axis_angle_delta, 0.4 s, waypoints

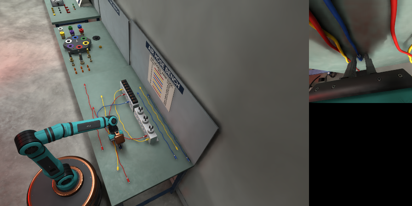R 521 -163 18, -9 -67 -74, 99 -13 0, 25. Base. Camera 204 -811 1450, 45 45 -77, 78 -62 9

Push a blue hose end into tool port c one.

position: 0.0 0.0 -0.1; rotation: -0.15 -0.99 0.01 0.4; gripper: 0.1
base: 0.0 0.0 0.0
